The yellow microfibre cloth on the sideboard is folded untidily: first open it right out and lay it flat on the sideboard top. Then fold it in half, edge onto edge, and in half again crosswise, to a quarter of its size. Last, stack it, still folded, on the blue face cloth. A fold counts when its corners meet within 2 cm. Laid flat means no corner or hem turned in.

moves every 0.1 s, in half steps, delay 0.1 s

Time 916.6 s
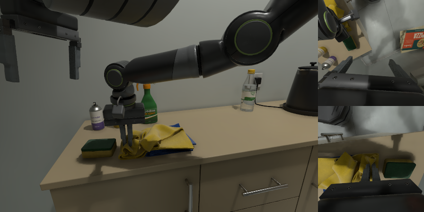C517 R472565360496599512401498484006e543491335 L443509331485599496462491408110e494482280

R498504496
hold
L503498500
hold
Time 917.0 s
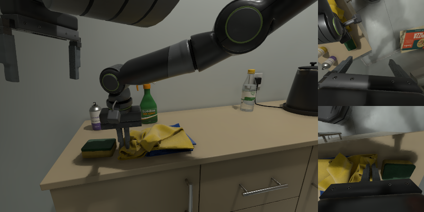C517 R471566359496599513401498484006e541488335 L443509331485599496462491408110e494482280

R507498498
R507498498500500500522
R511498498
R513496499
R516496499
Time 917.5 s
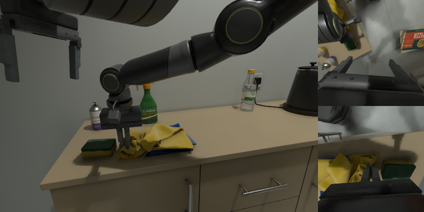C517 R471566359496599513401498484019e542490335 L443509332485599496462491408110e494481280

R516492499
R511480498
R511466495496500499500
R516452495493500500500
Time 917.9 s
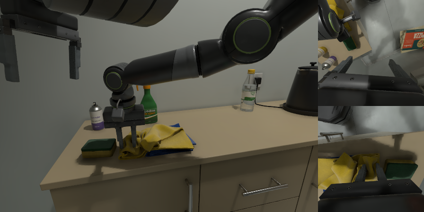C517 R473563360496599513401498484028e546494333 L443509332485599496462491408110e494481280

R528444493491500499500
R539446491492500497500
R550454489492500494500
R560466489489500495500
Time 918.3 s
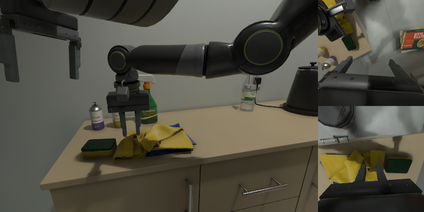C517 R480552358498600507401499484028e552501331 L443509332485599496462491408110e494481280

R563478492488500496500
R556490494
R544498497
R526500499
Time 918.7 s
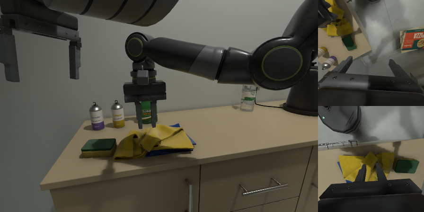C517 R492548357500600500401500484028e560508329 L443509332485599496462491408110e494481280

hold
hold
hold
hold
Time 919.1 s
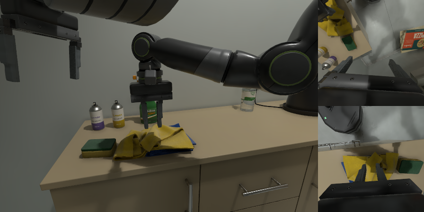C517 R493548357500600500401500484028e560508329 L443509332485599496462491408110e494481280

hold
R495516484500500500515
R488538472
R487548471
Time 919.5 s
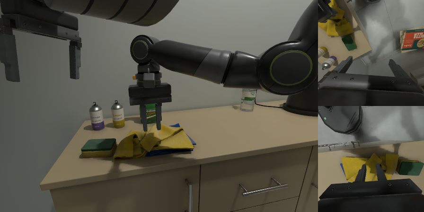C517 R492553354500600500401500484028e560508327 L443509332485599496462491408110e494481280

R490550476
R495548484
R500542490
R502532497
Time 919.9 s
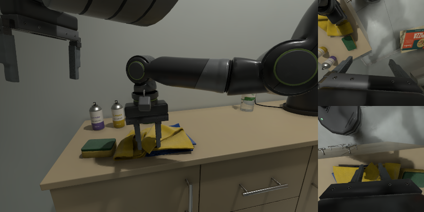C517 R490564350501600500401501484043e559508325 L443509332485599496462491408110e494481280

R503522500
R503510500
hold
hold
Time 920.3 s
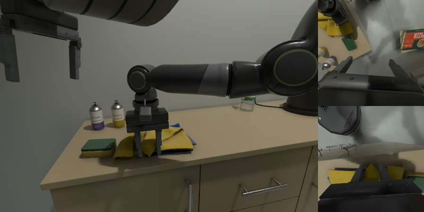C517 R490567350500600500401500484043e560508325 L443509332485599496462491408110e494481280

hold
R501504496
R503508492
R502510494
R502512497
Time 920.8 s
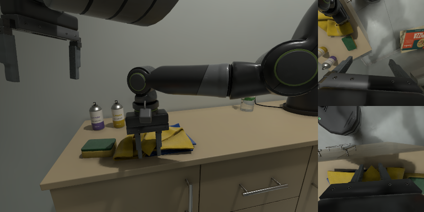C517 R490568349500600500401500484043e560508325 L443509332485599496462491408110e494481280

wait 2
R501498498
hold
R501498498500500500497
hold
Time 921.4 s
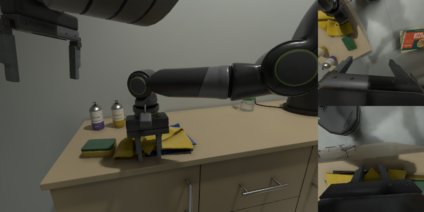C517 R490570349500600500401500484043e560508325 L443509332485599496462491408110e494481280

R503498500
hold
R503498500500500500497
hold
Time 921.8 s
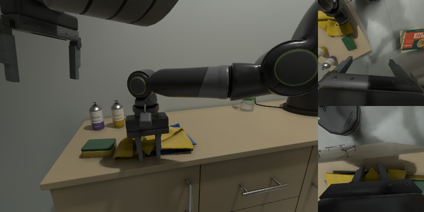C517 R490570349500600500401500484037e560508325 L443509332485599496462491408110e494481280

R503498500500500500497
hold
R501498498500500500497
hold
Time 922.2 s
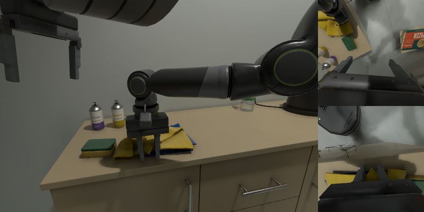C517 R490570349501600500401501485031e560508325 L443509332485599496462491408110e494481280

R504498498500500500497
R504498498
R501498498500500500497
R501498498
